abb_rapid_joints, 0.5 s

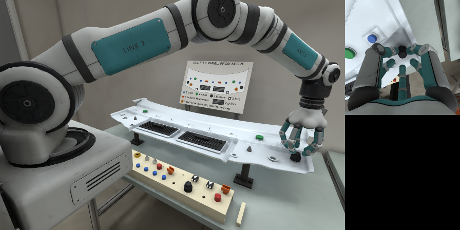R joints 40 59 54 0 66 134, 602 -462 192, 0 0 -100, -100 -9 0, 39, tips 0 -27 146, 26 -9 147, 16 22 147, -16 22 146, -26 -8 147. Torso joints 752. Base. Camera -66 -357 485, 80 50 -33, 53 -85 1
MoveAbsJ [40.4,58.8,54.5,0.0,66.5,134.3], vmax, fine, tool0;
g_MoveTo 38.6;
Set_thumb [0.0,-27.4,146.4];
Set_index [26.2,-8.6,146.7];
Set_middle [15.9,21.8,146.8];
Set_ring [-16.2,22.4,146.1];
Set_little [-26.1,-8.2,146.5];
Set_torso [751.7];
Set_base [0.0,0.0,0.0];

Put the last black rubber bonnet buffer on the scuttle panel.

MoveAbsJ [39.3,43.0,80.4,0.1,56.3,114.9], vmax, fine, tool0;
g_MoveTo 20.7;
Set_thumb [0.0,-21.4,144.7];
Set_index [18.5,-6.5,144.1];
Set_middle [11.5,16.1,144.2];
Set_ring [-11.5,16.2,143.6];
Set_little [-19.0,-6.3,143.9];
